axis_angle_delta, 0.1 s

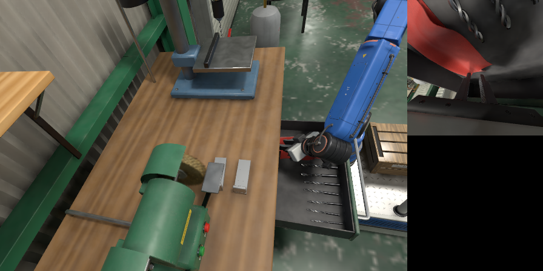R 582 192 41, 49 -51 -71, 69 72 -3, 26. Camera 614 802 895, 30 -57 -77, -95 -23 -20

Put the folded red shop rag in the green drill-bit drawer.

position: 0.1 -0.1 -0.1; rotation: -0.14 -0.23 0.96 0.1
